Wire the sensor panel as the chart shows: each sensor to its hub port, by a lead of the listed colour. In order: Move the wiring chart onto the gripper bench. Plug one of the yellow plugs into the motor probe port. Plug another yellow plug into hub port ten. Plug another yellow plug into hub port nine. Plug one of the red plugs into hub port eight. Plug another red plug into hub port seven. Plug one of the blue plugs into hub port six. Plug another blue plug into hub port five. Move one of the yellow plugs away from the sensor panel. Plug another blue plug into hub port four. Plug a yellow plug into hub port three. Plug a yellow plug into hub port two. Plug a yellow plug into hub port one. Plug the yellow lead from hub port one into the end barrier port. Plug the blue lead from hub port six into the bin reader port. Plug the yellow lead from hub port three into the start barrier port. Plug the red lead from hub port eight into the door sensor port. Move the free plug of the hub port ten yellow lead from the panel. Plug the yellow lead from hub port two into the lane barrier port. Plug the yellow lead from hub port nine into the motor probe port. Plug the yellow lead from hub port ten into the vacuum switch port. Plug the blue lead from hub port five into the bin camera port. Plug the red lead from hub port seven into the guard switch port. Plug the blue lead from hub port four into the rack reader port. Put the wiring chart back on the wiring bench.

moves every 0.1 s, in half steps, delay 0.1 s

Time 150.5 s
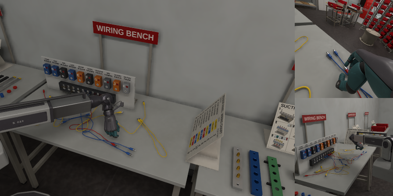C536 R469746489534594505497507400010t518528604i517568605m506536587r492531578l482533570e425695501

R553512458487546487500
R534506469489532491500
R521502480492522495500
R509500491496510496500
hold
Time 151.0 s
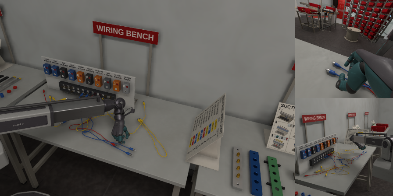C536 R479748479541590484464500407010t518528604i517568605m506536587r492531578l482533570e444701503

hold
hold
R502500502
hold
R502500502
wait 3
R512512495500502500500
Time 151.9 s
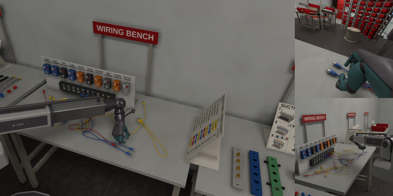C536 R480748479541590484465500407010t518528604i517568605m506536587r492531578l482533570e444701503

R523526488
R533540483500502500500
R537546481500502500500
R527546486
R515540491
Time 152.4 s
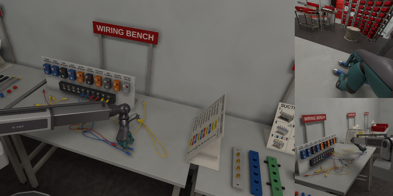C536 R487757475541590483463500407010t518528604i517568605m506536587r492531578l482533570e451708500

R504530496
R500520500
R498510502
hold
Rt500502500i500499501
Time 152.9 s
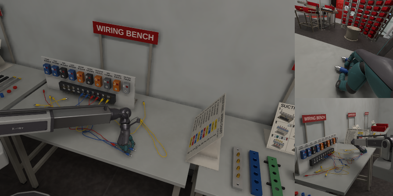C536 R488762474541590483463500407009t518528604i518568605m506536587r492531578l482533570e453714499

Rt499505500i500496500
hold
Ri500496500
Ri500496500
Rt499502500i500496500
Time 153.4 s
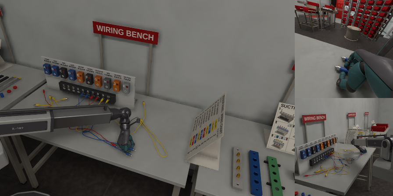C536 R488762475541590483463500407003t518532604i518563604m506536587r492531578l482533570e453714500

Ri500496500
Rt499503500i500496499
R500500502t499500500i500499500
R500494502t500502499i501497498m500499499r500500499l501500500
R502486502t500505498i501495497m500498496r500499496l501499496
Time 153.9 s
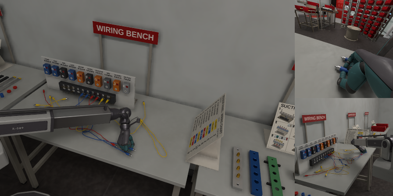C536 R488762475541590484463500407000t518533604i519560604m506536587r492531578l482533570e453714500

R502474500t500503499i501496498l502499496
R502466500i500497499m500498496r500499496
R502456500m500498496r500499496l501499496
R502450500m500499496r500499496
R502450502r500499496l500500498
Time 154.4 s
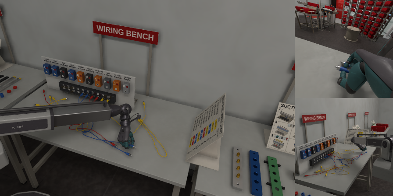C536 R488754475541590484463500407000t518535604i519559604m507533581r492530573l483531564e453708499

R502460502
R502476502
hold
hold
hold
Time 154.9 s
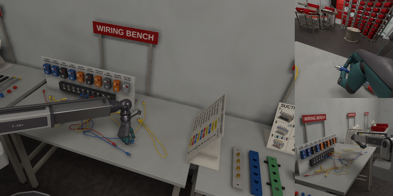C536 R489746475541590484463500407000t518535604i519559604m507534579r492529571l483531563e453700499

hold
hold
R498500500
hold
R500500500
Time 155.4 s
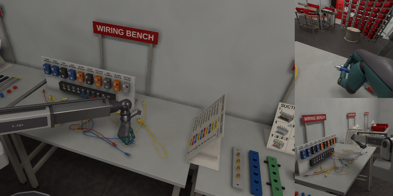C536 R488747475541590483463500407000t518535604i519559604m507534579r492529571l483531563e453700499

hold
hold
R489498511500498500500t500502498i501496498m500500499
R474496522500492500500t500503498i501495498m500500497r500500497l501500499
R455494540500484502500t500504498i501495497m500499496r500499496l501500497
R440492555500478502500m500499496r500499496l501500497
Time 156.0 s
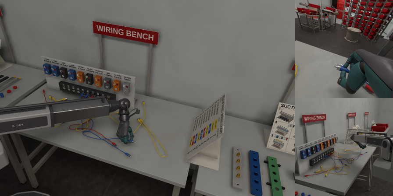C536 R486746477541590485465500406000t518535604i519559604m507534578r492529570l483531562e449700501

R423492572500472502500i501494497m500499496r500499496l501500497
R412496581500468502500t500505497i501493497m500499496r500500496
R406496586500464502500t501506496i502492496m500500496l501500498
R405496588500460502500t501507495i502492495
R403492588502460502500t501508495i502491494r499500497
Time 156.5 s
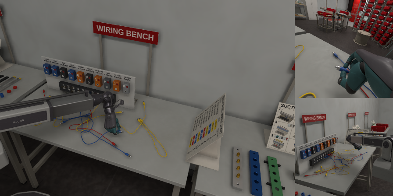C536 R465745496543590496492499400000t518535604i519559604m507532572r492528565l483531558e422698512

R401492588502460502500t501509494i501490493
R401494590500458502500i501490494
R403500592500458502500
R401502592502458502500
R401502590502456502500
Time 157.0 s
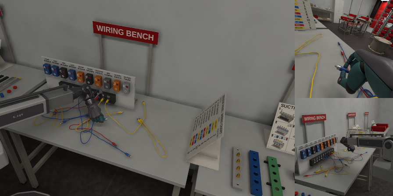C536 R438743520541591512529499404000t518536604i519558603m507533570r492528564l483531557e390696522

R399502588502456502500
R399502588502456500500
R398500584502456500500
R402500580502456502500
R402502584502456502500
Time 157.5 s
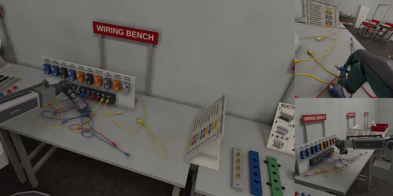C536 R410744544533590527565499424000t518536604i519558604m507533570r492528564l483531557e361696528

R403502588502456500500
R407504592504456500500
R411504591504458500500
R424508586504462500500
R442512577504468500500
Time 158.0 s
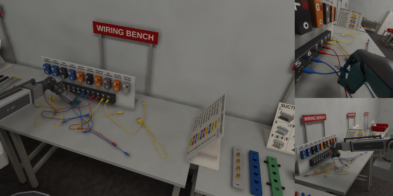C536 R383744568521590539589499455000t518536604i519558604m507533570r492528564l483531557e339697534

R469514567502478502500
R494510555502488502500
R509506541
R512504527t500508495i502492496m500500499
R509500513t499504497i501495498
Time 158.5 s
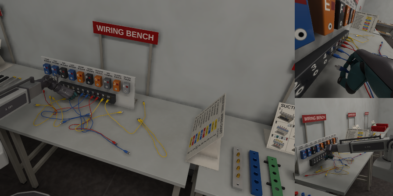C536 R374747584514589543596500471000t518536604i519558604m507533570r492528564l483531557e334700543

Rt499503497i500496498
hold
Ri501495497r500501499l500500501
hold
hold
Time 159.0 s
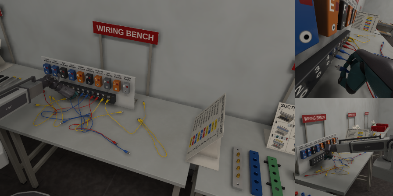C536 R375747586513589544596500471000t518536604i519559604m507533570r492528564l483531557e335700545

R504500500
hold
R504500500
hold
hold
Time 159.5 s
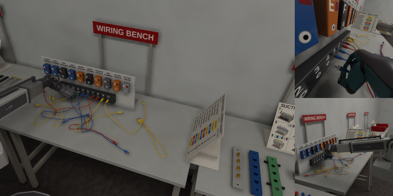C536 R375747586513589544596500471000t518536604i519559604m507533570r492529564l482531557e335700545

hold
R507504510
R512508519
R514506523
R512504521
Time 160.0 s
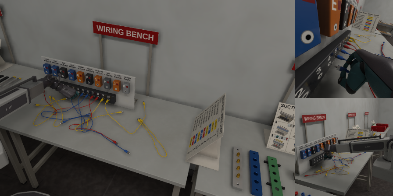C536 R376748588513589544596500471000t518536604i519559604m507533570r492529564l482531557e336701547

R509502515
R507502510
R505500508
R505500508
R503498508
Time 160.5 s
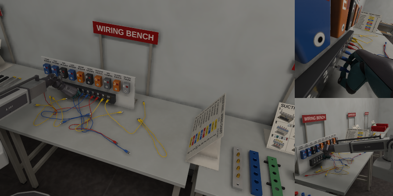C536 R378749592513589544596500471000t518536604i519559604m507533570r492529564l482531557e338701551

R499498508
R498498506t501503498i501493496
Rt501504497i501492495l501500500
Rt501505497i501491495
Rt501507496
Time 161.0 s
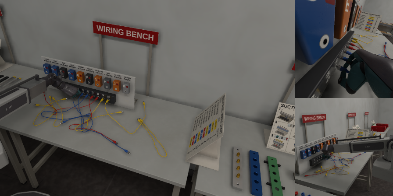C536 R378748593513589544596500470000t518536604i519559604m507533570r492529564l483531557e338701552

Rt501508496i502490494
Ri502489494
Rt502514492i504485490m500500501l501500501
R502502506t502515491i504484489
R503502508t502517489i504483488
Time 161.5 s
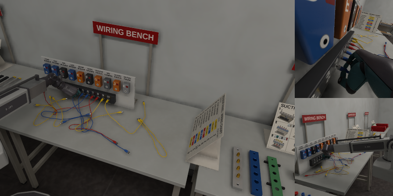C536 R378748593513589544596500470000t518536604i519558603m507532570r492529564l483531557e338701552

R505502510l501500500
R505500512i504484489
R503502516m500500499
R503502518
R503504518
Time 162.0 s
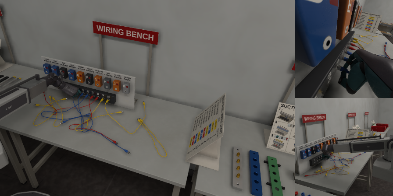C536 R378748594514589544595500470000t516536604i519557603m507532570r492529564l483531557e338701553

R503504516
hold
hold
R498502506
R496502500
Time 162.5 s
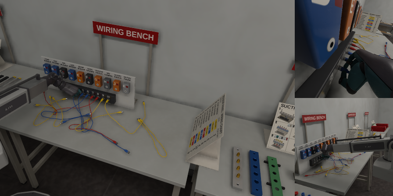C536 R379748595514589544595500470000t516537604i519557603m507532569r492529564l483531557e338701554

R496502498
R496502498t502513492i503488492
R498502498t500505498i501496498
Rt499500500i500501500r500500499l500500499
Rt499499500r500500499l500500499
